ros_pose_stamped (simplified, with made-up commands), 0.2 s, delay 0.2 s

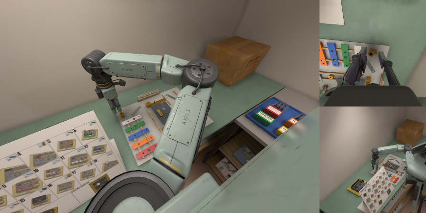R 683 -38 99, 1 0 -100, 99 10 1, 32. Base. Head -30 48. Camera 224 -40 546, 58 -34 -74, -50 -87 0
pose: {position: {x: 0.6834, y: -0.0380, z: 0.0987}, orientation: {x: 0.669, y: 0.743, z: 0.004, w: 0.001}}
gripper: {position: 0.0319}
base: {forward: 0.0000, left: 0.0000, turn_left: 0.000}
head: {pan: -0.524, tilt: 0.836}

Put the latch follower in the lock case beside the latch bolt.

pose: {position: {x: 0.6816, y: -0.0564, z: 0.0646}, orientation: {x: 0.669, y: 0.743, z: -0.001, w: 0.002}}
gripper: {position: 0.0359}
base: {forward: -0.0001, left: 0.0001, turn_left: 0.000}
